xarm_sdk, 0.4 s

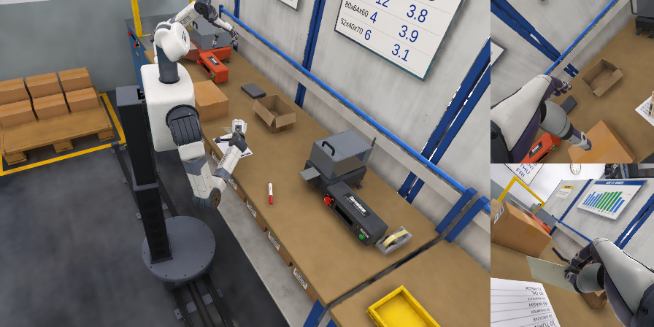R 391 176 978, 23 67 -71, 22 67 71, 0, tips 17 43 123, 21 53 126, 5 51 124, -12 49 121, -28 50 109. L 382 405 1347, 0 0 -100, -100 0 0, 96, tips 15 12 123, 21 -106 124, 4 -106 125, -13 -107 122, -28 -104 102. Base. Camera -56 -1154 2055, 26 67 -69, 95 -31 6
right.set_servo_cartesian([391.4, 175.7, 978.1, 135.0, 0.2, 161.5])
right.set_gripper_position(0)
right.move_thumb(16.5, 43.0, 122.6)
right.move_index(21.2, 52.8, 125.5)
right.move_middle(5.2, 51.1, 124.5)
right.move_ring(-11.9, 48.8, 120.9)
right.move_little(-27.6, 49.6, 109.0)
left.set_servo_cartesian([381.5, 405.0, 1347.0, 180.0, 0.0, -90.1])
left.set_gripper_position(850)
left.move_thumb(15.0, 12.0, 123.1)
left.move_index(21.1, -105.7, 124.2)
left.move_middle(4.0, -106.2, 125.3)
left.move_ring(-12.6, -106.9, 121.5)
left.move_little(-28.2, -104.4, 102.2)
base.move(0.0, 0.0, 0.0)

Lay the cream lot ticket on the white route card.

right.set_servo_cartesian([390.7, 170.6, 958.9, 135.0, 0.2, 161.5])
right.move_thumb(12.5, 59.0, 115.6)
right.move_index(19.2, 34.8, 116.5)
right.move_middle(4.2, 46.1, 121.5)
right.move_ring(-11.9, 46.8, 119.9)
right.move_little(-27.3, 50.4, 108.9)
left.set_servo_cartesian([381.8, 405.0, 1347.0, 180.0, 0.0, -90.1])
